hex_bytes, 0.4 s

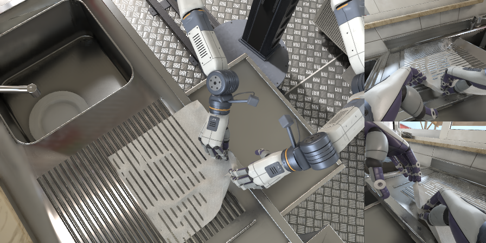R 147 1145 303, 31 85 -42, -54 -21 -81, 0, tips 16 42 125, 22 50 126, 5 48 126, -13 47 122, -28 49 109. L 197 1072 262, -28 90 34, 78 1 63, 78, tips 15 0 124, 21 -93 125, 4 -93 125, -13 -93 121, -27 -92 108. Camera 2056, 2 94 34, 100 -2 0

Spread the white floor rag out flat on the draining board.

7F27F9801800800800FFF8008008008008008008008008008008008008008008008038007FD8008008002FF8008008007F37F0803800800800800800800800800800
